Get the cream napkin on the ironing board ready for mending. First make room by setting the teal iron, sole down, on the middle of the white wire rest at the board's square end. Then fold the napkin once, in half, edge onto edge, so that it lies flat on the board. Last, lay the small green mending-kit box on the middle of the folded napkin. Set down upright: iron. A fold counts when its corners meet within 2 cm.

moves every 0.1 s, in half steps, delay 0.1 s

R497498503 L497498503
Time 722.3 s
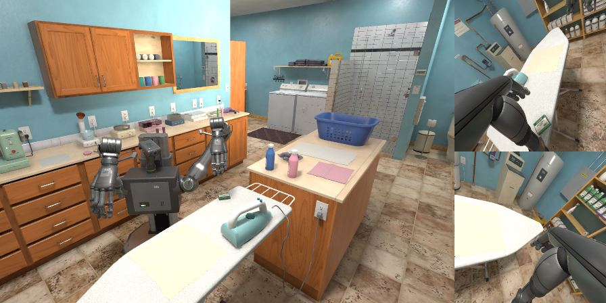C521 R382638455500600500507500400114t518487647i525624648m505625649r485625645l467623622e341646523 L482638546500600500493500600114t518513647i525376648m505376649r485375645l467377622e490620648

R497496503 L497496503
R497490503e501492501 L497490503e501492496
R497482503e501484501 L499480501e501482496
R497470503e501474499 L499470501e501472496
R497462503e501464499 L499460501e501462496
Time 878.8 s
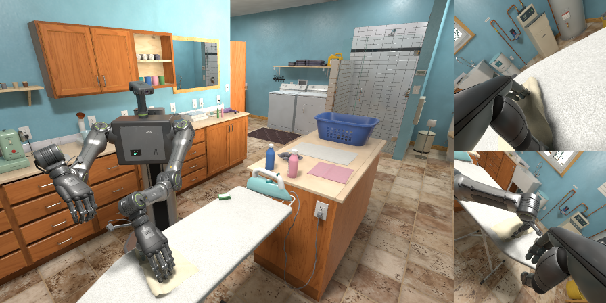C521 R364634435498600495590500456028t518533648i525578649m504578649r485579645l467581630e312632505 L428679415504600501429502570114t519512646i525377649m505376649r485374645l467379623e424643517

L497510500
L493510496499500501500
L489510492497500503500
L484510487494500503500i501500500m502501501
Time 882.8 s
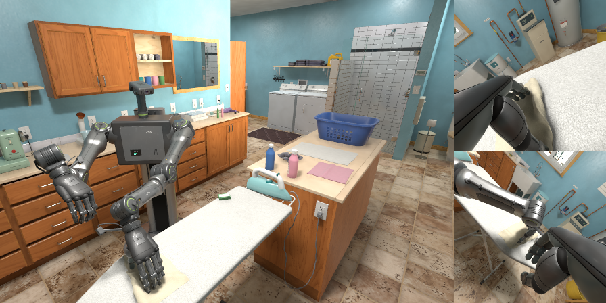C521 R364634435498600495590500456028t518533648i525578649m504578649r485579645l467581630e312632505 L420678405498600493428503570114t519511646i525376648m505375649r485374645l467379623e419630513

L516510530504500496500m500503500
L522510538506500494500
R500498503 L529512545507500493500t497500500m499501500
L533512549m499500500
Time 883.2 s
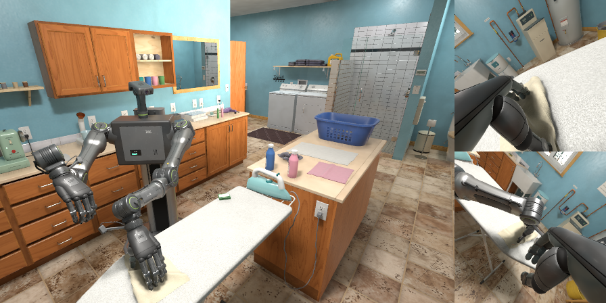C521 R364634435498600496590500456028t518533648i525578649m504578649r485579645l467581630e312632505 L422679409499600495429503570114t526509647i525376648m506377649r485374645l467379623e421636515

L535512550506500494500t493499500
L536512552t492499500m499499500
L537512550t491499500
L537512550t491499500m499499500
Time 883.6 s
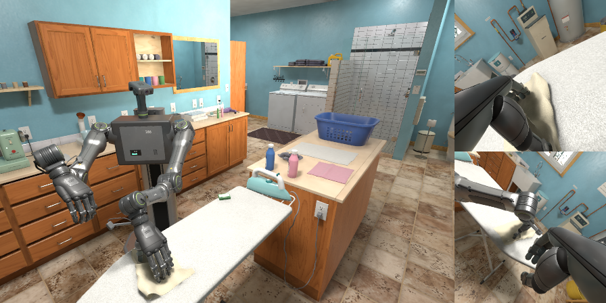C521 R364634435498600496590500456028t518533648i525578649m504578649r485579645l467581630e312632505 L427679416501600497428502570114t525509647i525376648m505376649r485374645l467379623e424646518

L537512550t491499500
L537512550t491498500
L536512549t492498500m499500500
L535512548t491498500
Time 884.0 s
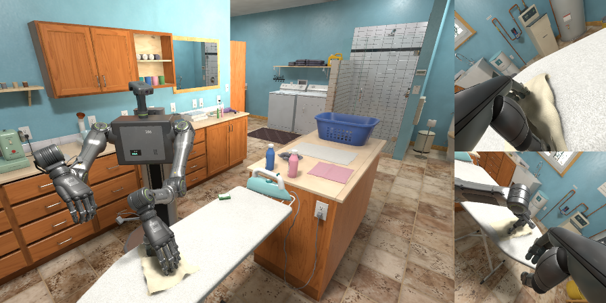C521 R364634435498600496590500456028t518533648i525578649m504578649r485579645l467581630e312632505 L432679423501600498428502570114t522509646i525376648m505375649r485374645l467379623e429655522

L532512542
L526512536t492498500
L519512527
L513512518t492498500
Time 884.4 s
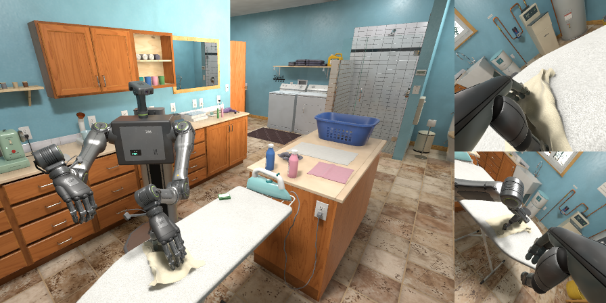C521 R364634435498600495590500456028t518533648i525578649m504578649r485579645l467581630e312632505 L436679429501600498428502570114t520509646i525376648m505375649r485374645l467379623e432661526

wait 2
Lm499501501
Lm499502501
hold
R503496503 L506510506
R503486503e501482499 L506500506t495498500e500492503
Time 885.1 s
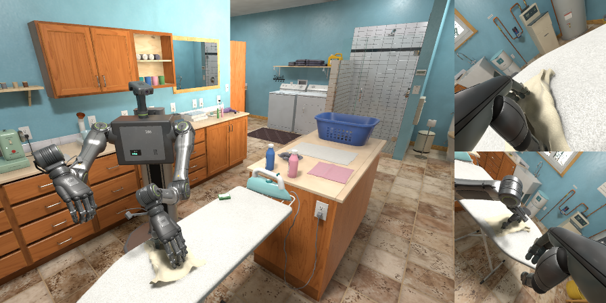C521 R364634435498600495590500456028t518533648i525578649m504578649r485579645l467581630e312632505 L437679430501600498428502570114t517509646i525376648m505375649r485374645l467379623e433663526

R501468501e501464499 L506482506e500474503
R500448503e501446499 L506460506t497498500m499502500e500456503
R499436504e501436499 L501440504t501500501e499442499
R500434506e501436499 L499434504t504504501m501499500e499436496
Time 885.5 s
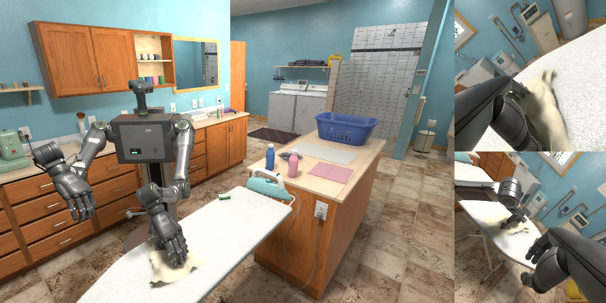C521 R365631434498600496590500456028t518533648i525578649m504578649r485579645l467581630e312628505 L438677430502600499428502570114t513508646i525376648m504376650r485374645l467379623e433660527

R499444504e503442500 L499444504t504505500e499440499
R500464503e501458501 L500462503e499454499
hold
L500494503t501501500
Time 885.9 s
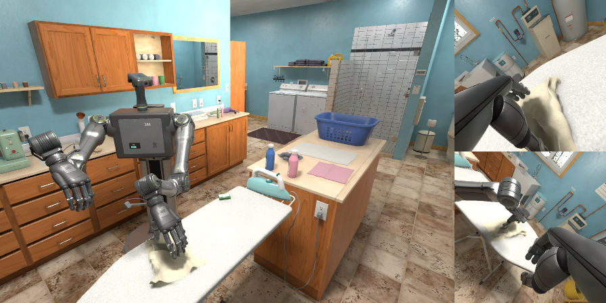C521 R365621435498600495590500456028t518533648i525578649m504578649r485579645l467581630e312618505 L438667430502600498429503570114t517512647i525376648m505376650r485374645l467379623e433650527

R499498501
hold
hold
hold
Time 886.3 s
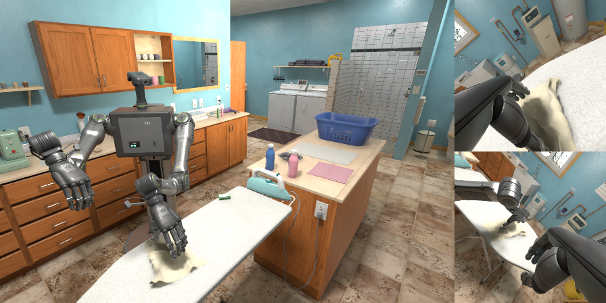C521 R365621435498600496590500456028t518533648i525578649m504578649r485579645l467581630e312618505 L438667430502600498429502570114t518513647i525376648m505376650r485374645l467379623e433650527

hold
hold
L499498501
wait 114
R503500503500496500500t500497500i500503500m500503500r500503500l500503500 L500496500501504499500t500492501i500507501m500503499r500504500l500503502
R510502504499492501500 L500494497504508499500t500489501i500510501m500507499r500507500l500506503
R518508504496486501500 L500490494507516499500t500487501i500512501m500509500r500510500l500508504
